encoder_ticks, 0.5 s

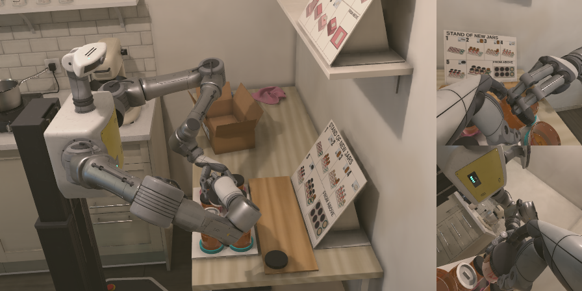R joints 89 69 -123 108 19 61 28, 485 -124 176, -9 71 -70, -41 61 67, 65, tips 12 11 134, 27 92 135, 8 92 136, -12 47 60. L joints 91 37 -85 129 -146 71 -33, 480 -95 153, 7 -64 -76, -99 -12 1, 62, tips 12 -12 134, 26 -90 135, 8 -90 135, -11 -46 60. Torso joints 717. Base. Camera 539 -1391 1101, -3 86 -50, 100 1 -5
3057,2833,651,3276,2259,2740,2365,65,12,11,134,27,92,135,8,92,136,-12,47,60,3089,2471,1077,3515,391,2852,1669,62,12,-12,134,26,-90,135,8,-90,135,-11,-46,60,717,0,0,2048

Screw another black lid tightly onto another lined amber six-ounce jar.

3040,2870,654,3343,2343,2651,2422,50,11,49,126,24,72,133,7,74,132,-12,47,60,3089,2467,1077,3517,386,2865,1675,48,14,-50,126,24,-71,132,7,-69,130,-11,-46,60,717,0,0,2048
